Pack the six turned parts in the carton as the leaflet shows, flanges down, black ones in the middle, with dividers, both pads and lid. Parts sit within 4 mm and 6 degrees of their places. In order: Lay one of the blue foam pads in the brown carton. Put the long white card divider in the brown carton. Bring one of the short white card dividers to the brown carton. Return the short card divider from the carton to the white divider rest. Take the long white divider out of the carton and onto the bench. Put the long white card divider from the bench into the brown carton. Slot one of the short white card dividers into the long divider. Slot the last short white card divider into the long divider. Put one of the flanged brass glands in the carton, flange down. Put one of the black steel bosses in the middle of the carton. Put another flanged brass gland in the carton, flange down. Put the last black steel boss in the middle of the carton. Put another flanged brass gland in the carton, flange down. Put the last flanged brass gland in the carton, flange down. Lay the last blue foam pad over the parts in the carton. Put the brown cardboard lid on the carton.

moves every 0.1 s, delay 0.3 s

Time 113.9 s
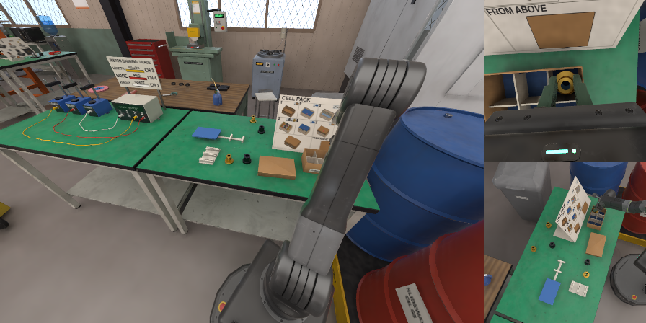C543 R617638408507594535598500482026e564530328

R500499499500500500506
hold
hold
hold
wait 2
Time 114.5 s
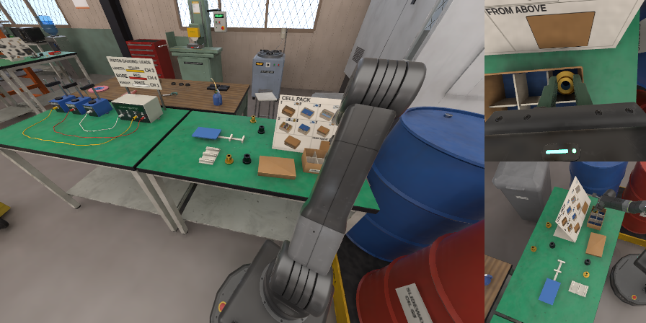C543 R617637408507594535598500482032e564530329

hold
R499489499
R498477499
R493470499
R485471500
R469482501499498500500
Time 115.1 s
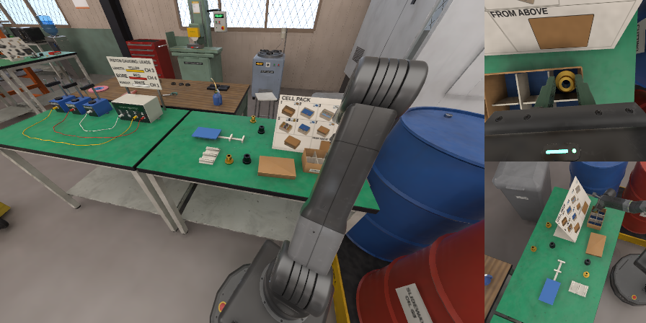C543 R617631408507594535598500482032e562529327

R454494501499496500528
R446499501500496500500
R445499501501496500500
R446499501501495500500
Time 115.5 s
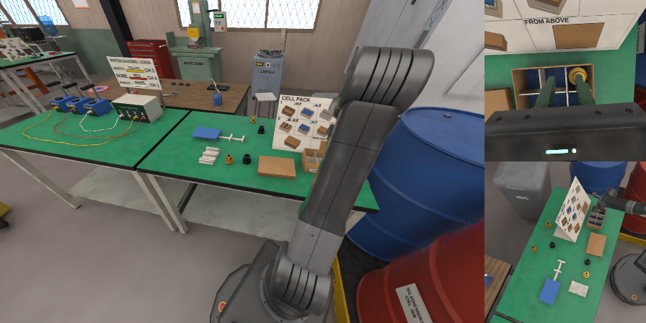C543 R604625408506594534599499485032e555524322

R447499501501495499500
R446499501501494500500
R445499501501494500500
R446499501502494500500
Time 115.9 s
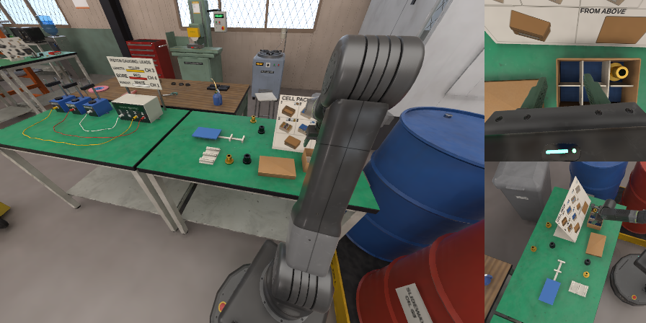C543 R580625409505593536600498491060e545521317

R446499501502494500500
R447499502503493501500
R446500502503493501500
R446501501503493501500
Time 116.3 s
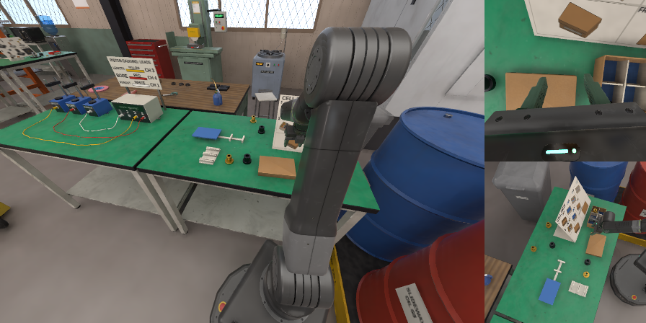C543 R556625410502592538600498500060e536519313

R446504501502493502500
R448508501501494502500
R449513501501494501500
R453518500500494501500
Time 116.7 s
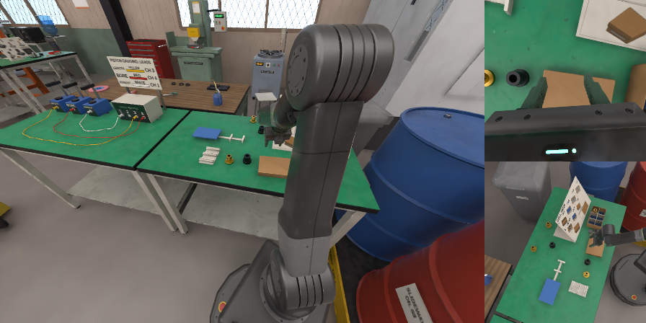C543 R532626411497591541599499511060e530518312

R459520500499495501500
R471516500499497501500
R482510500
R492505499500499501500
